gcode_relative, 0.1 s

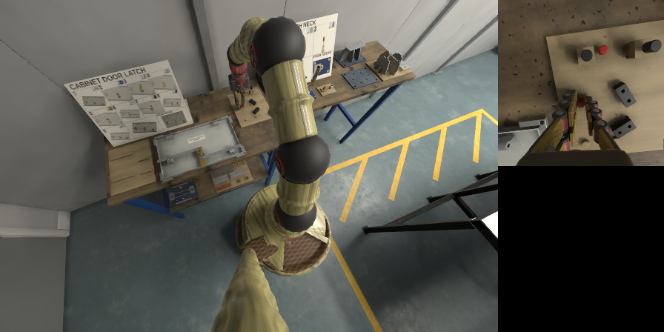R 668 -95 33, 0 0 -100, -18 -98 0, 12. Base. Camera 31 164 755, 35 -18 -92, -44 -90 0

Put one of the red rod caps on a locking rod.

G91 G1 X0.0 Y-0.2 Z3.0 A0.0 B0.0 C0.0 S6.4
